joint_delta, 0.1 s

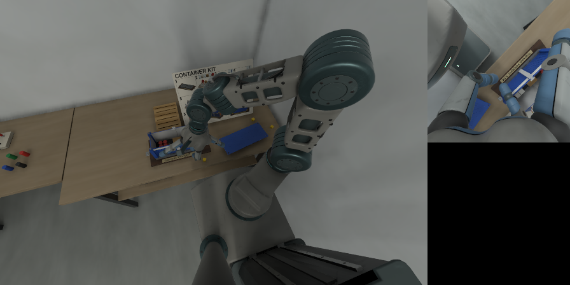R joints 62 -116 1 129 -10 40 63, 290 142 191, -1 20 -98, 100 -3 -2, 10, tips 0 -14 157, 124 0 138, 0 14 157, -124 0 138. Torso joints 582. Base. Head -17 62. Camera 1 144 785, 45 -14 -88, -29 -96 0

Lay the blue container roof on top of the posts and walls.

R522524490529500490447527t500482500i500500500m500518500r500500501
